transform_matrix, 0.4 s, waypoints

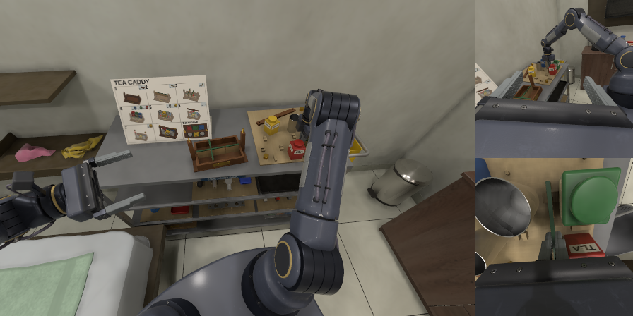R 501 -556 52, 0 0 -100, -96 27 0, 5. L 364 95 329, 11 -99 -7, -98 -9 -20, 110. Base. Camera 43 -31 692, 58 -25 -77, -39 -92 0
right matrix: -0.275 -0.962 0.004 0.501 -0.962 0.275 0.001 -0.556 -0.003 -0.004 -1.000 0.052; gripper: 0.005
left matrix: -0.193 -0.975 0.108 0.364 -0.091 -0.092 -0.992 0.095 0.977 -0.201 -0.071 0.329; gripper: 0.110
base: 0.000 0.000 0.000

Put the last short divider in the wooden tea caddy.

right matrix: -0.337 -0.941 0.004 0.507 -0.941 0.337 0.003 -0.542 -0.004 -0.003 -1.000 0.125; gripper: 0.000
left matrix: -0.194 -0.975 0.108 0.364 -0.089 -0.092 -0.992 0.095 0.977 -0.202 -0.069 0.329
